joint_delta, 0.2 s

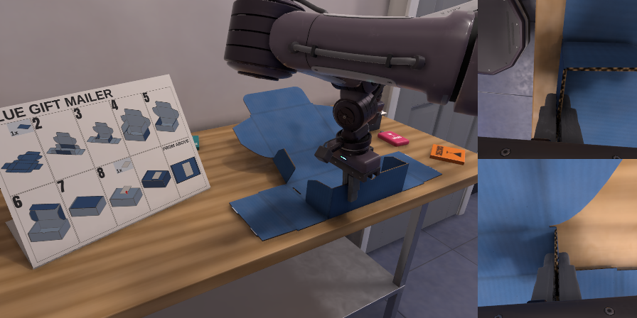R joints 98 18 -119 73 -60 4 -33, 614 -116 71, 22 -1 -98, 1 -100 2, 3. L joints 92 31 -110 107 -64 -2 75, 426 67 50, 1 -14 -99, 100 1 1, 2. Torso joints 780. Base. Camera -60 627 498, 77 -43 -46, -49 -87 1

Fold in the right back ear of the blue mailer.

R511566502649539380552502 L495496499492503498505498 B500500500
